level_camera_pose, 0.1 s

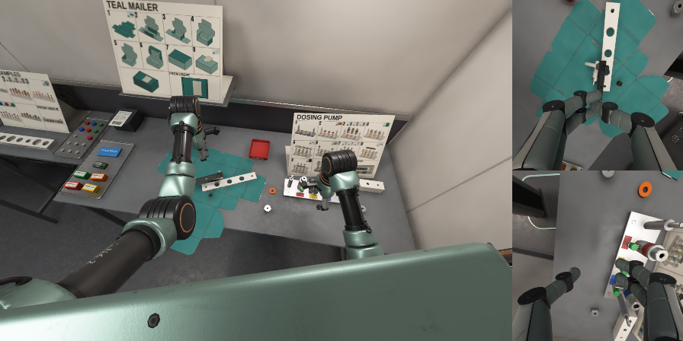R 232 665 302, 1 100 0, -13 0 99, 49, tips 0 -34 146, 12 33 147, -12 33 147. L -203 605 456, 0 100 0, 29 0 -96, 0, tips 0 -2 136, 12 -3 141, -12 -3 141. Base. Head -7 57. Camera 806, 0 84 54, 100 -1 0
R558666326501600500487500599049t500500500i500500500m500500500 L449651364500600500529500404000t500500500i500500500m500500500 B500500500 E500500

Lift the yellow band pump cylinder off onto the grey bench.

R558666326500600500487500599050m500501500 L450651364500600500529500404000t500511509i500495505m500494505 B497491488
